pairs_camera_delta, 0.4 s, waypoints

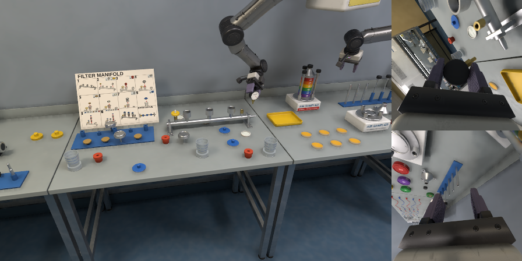R 817 -337 1398, 29 61 74, -74 -34 57, 53. L 299 -193 1374, -27 90 -35, 64 44 63, 49. Base. Camera 732, -1 -85 -52

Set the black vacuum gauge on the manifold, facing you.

R: position x=+0 y=+0 z=+0 | L: position x=-51 y=-13 z=-4 rotation rx=-3.4 ry=+10.1 rz=+6.5 grip=-10 | base forward=+0 left=+0 turn_left=+0.0
